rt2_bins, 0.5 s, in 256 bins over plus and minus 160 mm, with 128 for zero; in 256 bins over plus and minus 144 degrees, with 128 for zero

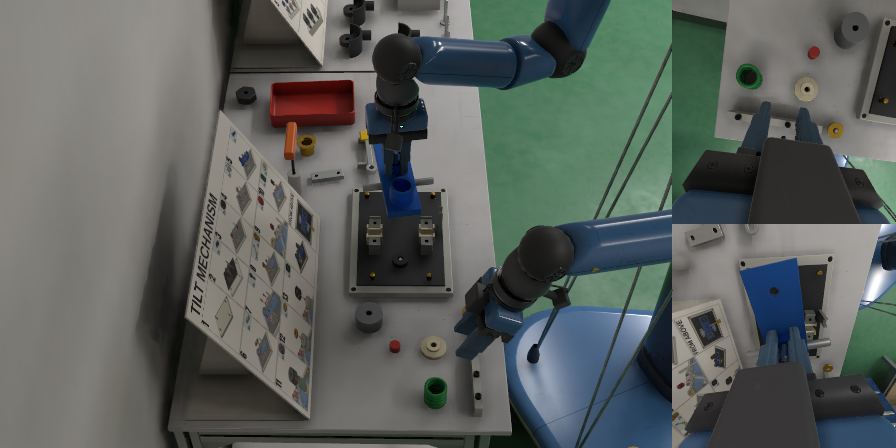R 491 -193 157, 0 -1 -100, -96 30 0, 15. L 524 128 81, 39 -18 -90, -42 -91 0, 35. Base. Camera 999 860 1286, -24 -63 -74, -92 39 -4

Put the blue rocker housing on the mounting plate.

0 128 144 122 128 128 122 236 128 128 128 128 128 128 161 128 128 128
